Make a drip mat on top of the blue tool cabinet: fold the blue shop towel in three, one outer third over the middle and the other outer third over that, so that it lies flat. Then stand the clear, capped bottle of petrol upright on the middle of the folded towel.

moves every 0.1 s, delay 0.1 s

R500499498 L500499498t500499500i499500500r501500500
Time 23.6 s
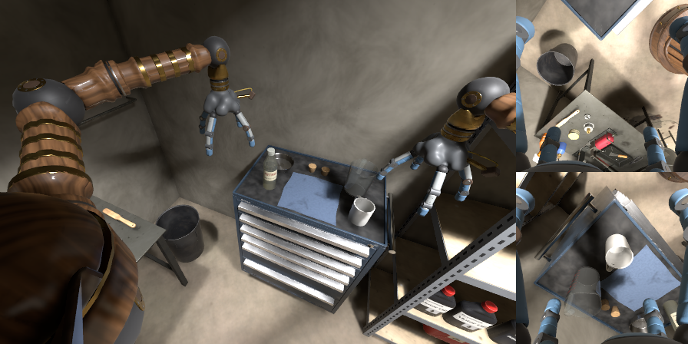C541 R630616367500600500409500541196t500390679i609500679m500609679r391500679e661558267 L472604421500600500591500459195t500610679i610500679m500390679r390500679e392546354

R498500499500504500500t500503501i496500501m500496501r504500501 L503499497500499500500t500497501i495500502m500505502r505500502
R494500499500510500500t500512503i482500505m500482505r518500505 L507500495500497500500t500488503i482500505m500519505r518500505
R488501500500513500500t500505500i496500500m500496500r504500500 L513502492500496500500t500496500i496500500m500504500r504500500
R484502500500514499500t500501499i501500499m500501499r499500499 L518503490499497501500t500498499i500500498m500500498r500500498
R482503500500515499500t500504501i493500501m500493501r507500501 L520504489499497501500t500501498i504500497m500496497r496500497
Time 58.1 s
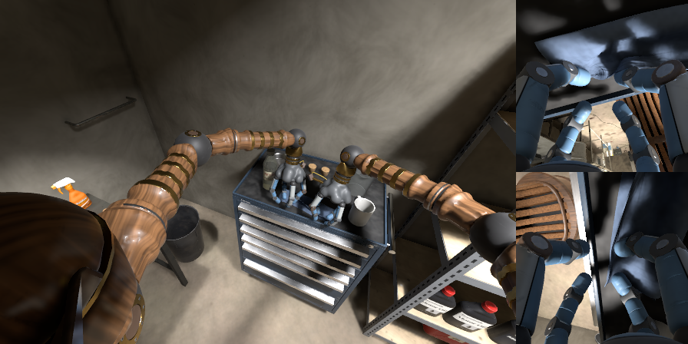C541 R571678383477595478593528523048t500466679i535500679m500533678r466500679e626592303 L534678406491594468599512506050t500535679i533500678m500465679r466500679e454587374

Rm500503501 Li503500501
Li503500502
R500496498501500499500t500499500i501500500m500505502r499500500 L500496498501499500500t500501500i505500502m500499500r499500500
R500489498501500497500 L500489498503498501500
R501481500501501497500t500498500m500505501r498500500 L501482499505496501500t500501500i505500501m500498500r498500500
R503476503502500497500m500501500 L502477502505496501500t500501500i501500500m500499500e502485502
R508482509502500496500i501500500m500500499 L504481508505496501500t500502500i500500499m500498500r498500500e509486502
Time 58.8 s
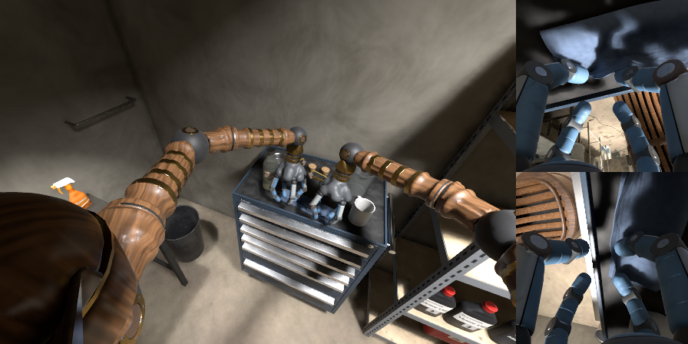C541 R571674383480596479594525522054t500464679i536500679m500538680r465500679e627589303 L535674406491596472599512510051t500536679i537500680m500465679r465500679e452584374

R513493515502500496500t500499500m500499499r499500500 L509492515505496501500t500501500m500499500
R515502517502500497500t500499500i502500500m500500499r499500500e486497510 L510502517505496501500t500501500m500498500
R514504515502500497500t500499500r499500500 L509505516505496501500t500501500m500499500r499500500
R509503509502500497500 L506504510504497501500
hold
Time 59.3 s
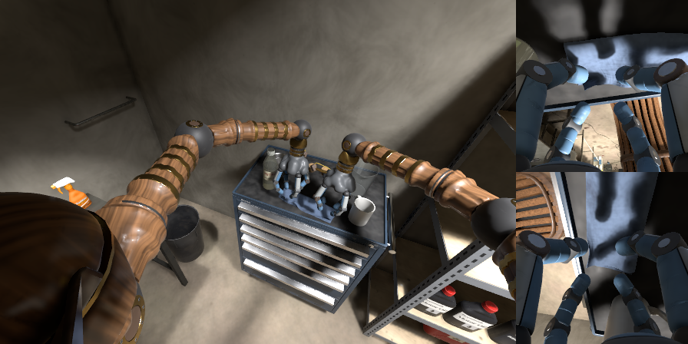C541 R577671391486597482596518523055t500463679i537500679m500538679r463500679e623585306 L538671414491598480597513519055t500537679i537500679m500462679r463500679e457579374

L500498498
hold
R500499499
R501502500503501498500t500498500i502500500m500501500r498500500 L502501500503501498500t500502500i503500500m500497500r497500500
R502505500509502494500 L505505502509502494500
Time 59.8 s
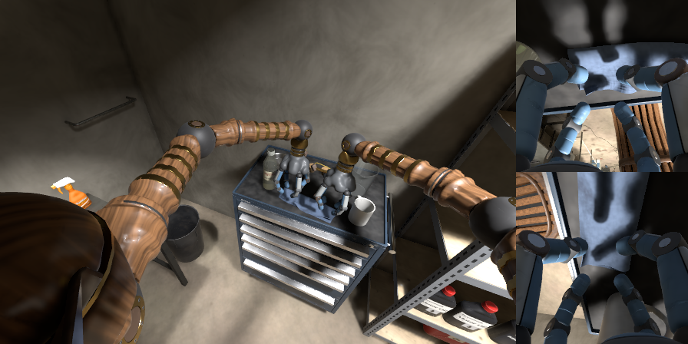C541 R578671392488598483596516523056t500463679i538500679m500538679r463500679e623584307 L539671416491598481597513520056t500538679i537500679m500462679r462500679e458579374

R502506499514502492500t500497500i503500500m500503500r497500500 L507506502513502491500t500505500i505500500m500495500r495500500
R501505499516502492500e517495489 L507505502514502489500r497500500e475501499
R500507498512501494500e511497492 L505507500511502491500e483502499
R498510495506500497500 L500510496
R496512494501500500500 L497512493
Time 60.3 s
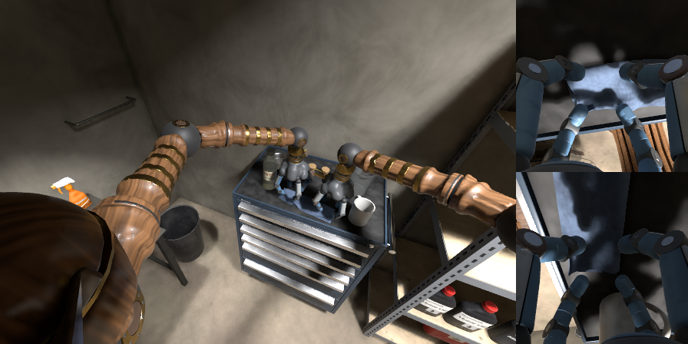C541 R579675394500600505598499522062t500459679i541500679m500541679r460500679e631582301 L543675418505600502598495517066t500543679i542500679m500457679r458500679e447579374

R497511493498500502500 L497511494499500501500
R498508494497500502500 L497508494498500502500
R499506495497500502500 L498506494497500502500
R499504496498500502500 L499504496
R499504497 L500503498499500500500
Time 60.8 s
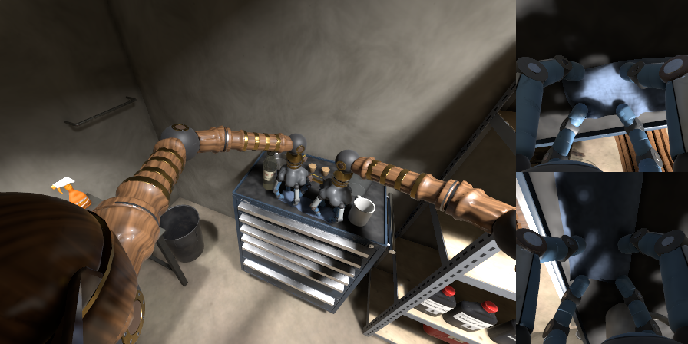C541 R578680391498600503598501522062t500459679i541500679m501540678r461500678e631586301 L541680415503600500599497517065t500543679i542500679m501459678r458500679e446582374

Rr497499501 L500502498499500500500m498497502
Rm498501502 Lt500499500
Rm498502502r496499501 Lm498496502
Lm498495502
R499500497 L500498498t500501499i503499500m497493502r498500500
R499487497m498503502r496499502 L500484498500502500500t500502499m497492502
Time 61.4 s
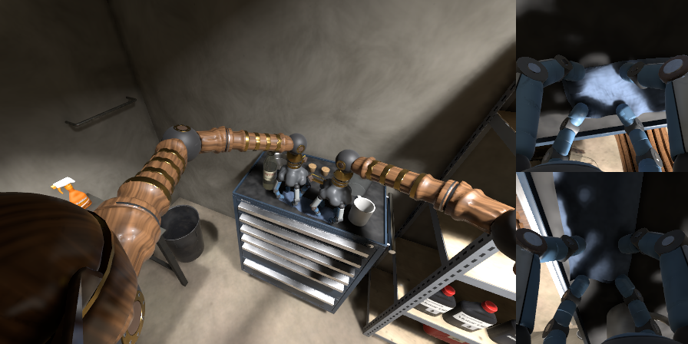C541 R578680391498600503598502522061t500459679i541500679m501539678r461500678e631586301 L541680415502600498599498517064t500543679i542500679m501460678r458500679e447583374

R500472497499500500500e501485501 L499467498500505500500t500504500i504500500m498491502r496500500e500483502
R501457495m500501500r500501500e503476501 L498452498501505500500m501497500e496473501
R502450493m501500499r501501499e505474498 L495445499501505500500t500503500i503500500m502499499r496500500e495472502
R504449491e506476497 L493443500500505500500t500502500e497472500
R505451489e506476496 L492445501500505501500t500503500i504500500m501498499r496500500e497472499
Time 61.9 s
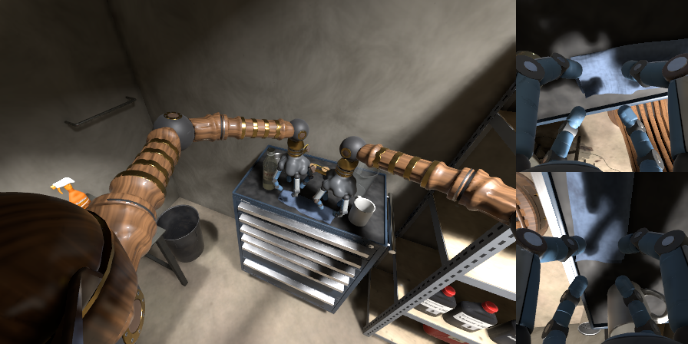C541 R578664389498600502598501522063t500459679i541500679m499542679r458500679e634576299 L540662415502600499600498509076t500547679i547500679m499451679r453500679e443572374

R508454486499500500500e508476493 L489446503500505501500i503500500m500498500e497475499
R510455483e510477490 L485448504499505501500t500504500i504500500m500496500r496500500e494478498
R512456479499500499500 L481449506500505501500e490476496
R514460474t500499500i501500500 L476452508500505501500t500504500i503500500m500496500r497500500e488477495
R516466468 L470457512500505501500i503500500e487482495
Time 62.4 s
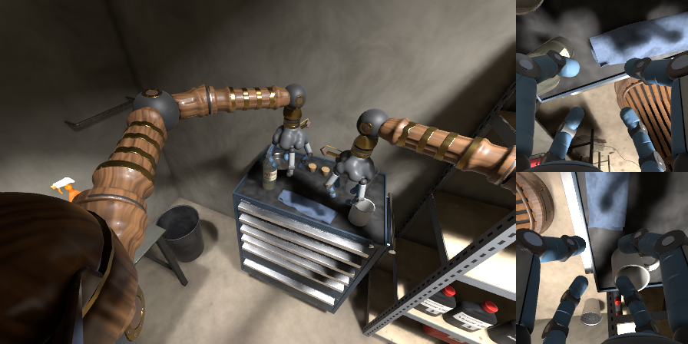C541 R583638382499600502598501522063t500459679i541500679m500542679r458500679e641561293 L532633418501600500600499500084t500552679i551500679m500448679r448500679e436556372

R519471465 L468466519500504501500t500503500i504500500m500497500r496500500e489488496
R519478466499499500500 L472481526500504501500r497500500e498495499
R518486469 L480495530500505501500t500504500i504500500m500496500r496500500
R515492475498500499500 L493504526500505501500t500503500m500497500
R511496483 L503506518501504501500
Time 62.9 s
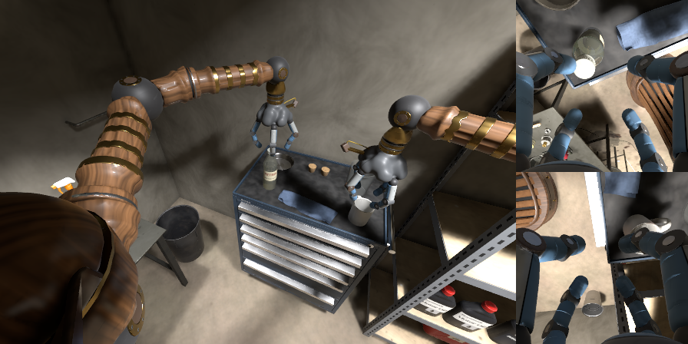C541 R592624365499600502597500523064t500458679i542500679m500542679r458500679e653553278 L517618430501600500600499490092t500556679i556500679m500444679r444500679e430550371

R505498491 L504504507
L501501500501501500500
hold
hold
hold
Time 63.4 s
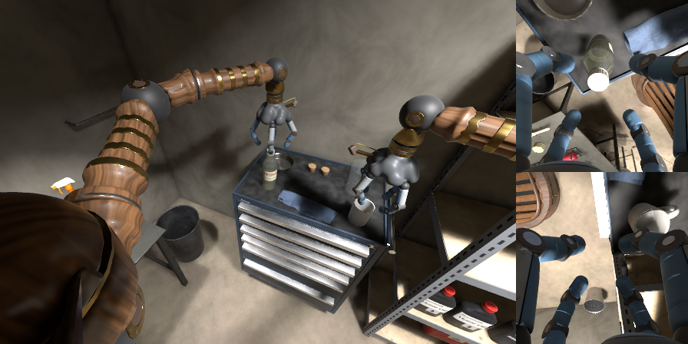C541 R595623360500600500597500523064t500458679i542500679m500542679r458500679e655552274 L518620435500600500599500486096t500558679i558500679m500442679r442500679e433551372

hold
R501501499
L501500499
hold
hold
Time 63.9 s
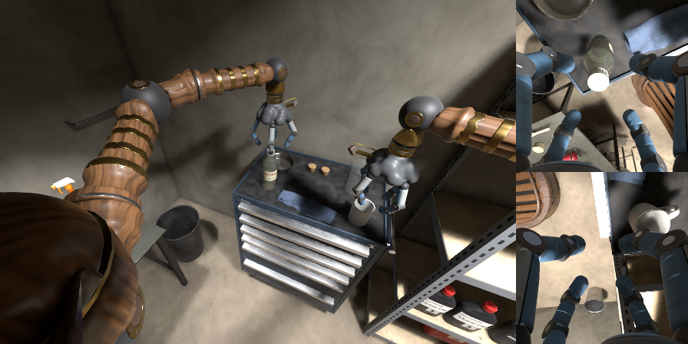C541 R595623360500600500597500523064t500458679i542500679m500542679r458500679e655552274 L518620435500600500599500486096t500558679i558500679m500442679r442500679e433552372

L499508499
L497520500
L497529501e504516503
L498533501t500498500i498500500m500502500r502500500e505517503
L499535499t500496499i494500499m500506499r506500499e505519503
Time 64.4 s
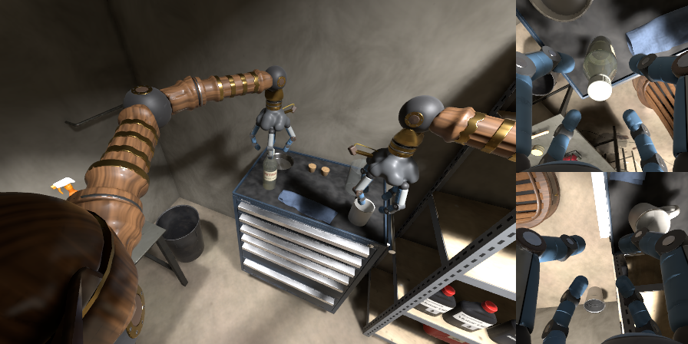C541 R595623360500600500597500523064t500458679i542500679m500542679r458500679e655552274 L517628436500600500599500486096t500558679i558500679m500442679r442500679e433556372

L499535498t500498500i498500500m500502500r502500500
L500531499t500499500i497500500m500502500r503500500
L500529498t500494499i491500498m500508498r508500498
L500522498t500496500i496500500m500504500r504500500
L500515499t500499500i498500500m500502500r502500500
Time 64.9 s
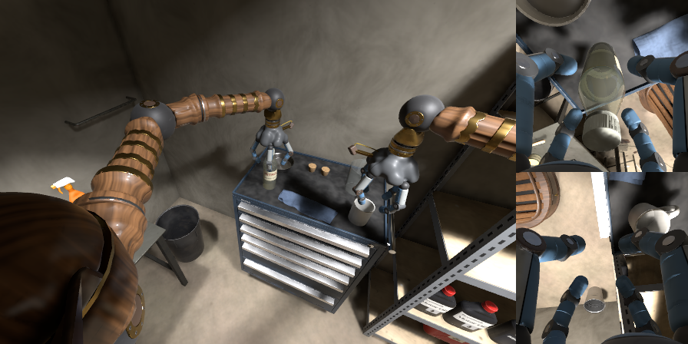C541 R595623360500600500597500523064t500458679i542500679m500542679r458500679e655552274 L517647436500600500599500486087t500554678i553500678m500447678r448500678e433565373

L500507498t500494499i491500498m500509498r509500498
Lt500499500i499500500m500501500r501500500
Lt500494499i491500498m500509498r508500498
Lt500501501i501500502m500498502r498500502
Lt500495501i495500501m500504501r505500501
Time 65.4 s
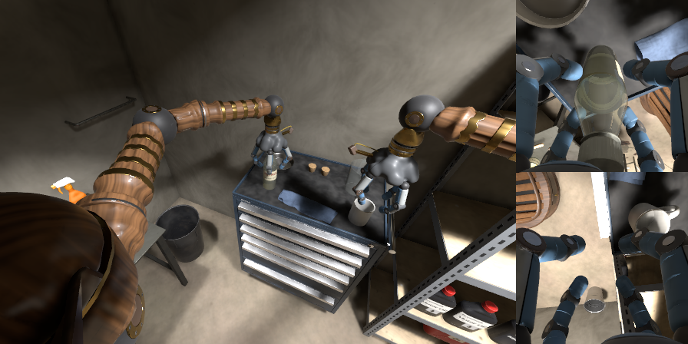C541 R595623360500600500597500523064t500458679i542500679m500542679r458500679e655552274 L517651436500600500599500486075t500548678i545500677m500454677r454500677e433568373

L500499499t500491501i492500502m500508502r508500502
Lt500489501i489500501m500510501r511500501
Lt500489500i495500500m500510500r510500500
Lt500499499i495500498m500505498r505500498
Lt500494495i486500493m500513493r513500493
